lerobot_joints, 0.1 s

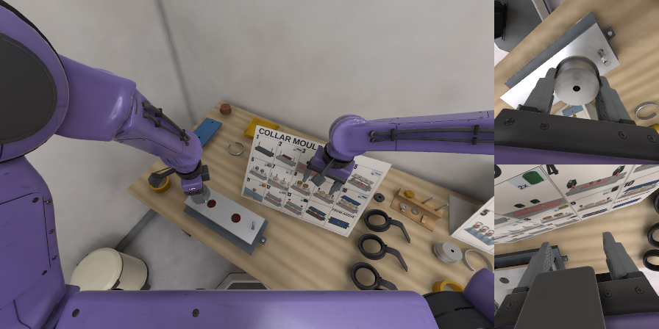R joints 145 43 28 126 -48 -66 103, 408 -217 1015, 0 1 -100, -51 -86 -1, 72. L joints 153 -14 12 124 21 -32 -64, 401 152 973, 0 1 -100, 98 22 0, 55. Torso joints 814. Base. Head 0 55. Camera 122 0 1519, 57 0 -82, 0 -100 0
{"right_j1.pos": 145.5, "right_j2.pos": 43.2, "right_j3.pos": 27.8, "right_j4.pos": 126.1, "right_j5.pos": -47.7, "right_j6.pos": -66.1, "right_j7.pos": 102.8, "right_grip.pos": 77, "left_j1.pos": 153.1, "left_j2.pos": -13.7, "left_j3.pos": 12.0, "left_j4.pos": 124.0, "left_j5.pos": 21.4, "left_j6.pos": -31.9, "left_j7.pos": -64.1, "left_grip.pos": 58, "t1.pos": 813.6, "forward.pos": 0.0, "left.pos": 0.0, "turn_left.pos": 0.0, "pan.pos": 0.0, "tilt.pos": 54.9}

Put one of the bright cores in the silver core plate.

{"right_j1.pos": 155.8, "right_j2.pos": 54.4, "right_j3.pos": 17.8, "right_j4.pos": 126.9, "right_j5.pos": -47.8, "right_j6.pos": -74.8, "right_j7.pos": 96.6, "right_grip.pos": 77, "left_j1.pos": 145.0, "left_j2.pos": -15.2, "left_j3.pos": 14.3, "left_j4.pos": 121.0, "left_j5.pos": 17.0, "left_j6.pos": -24.9, "left_j7.pos": -60.5, "left_grip.pos": 47, "t1.pos": 813.8, "forward.pos": 0.0, "left.pos": 0.0, "turn_left.pos": 0.0, "pan.pos": 0.0, "tilt.pos": 54.9}
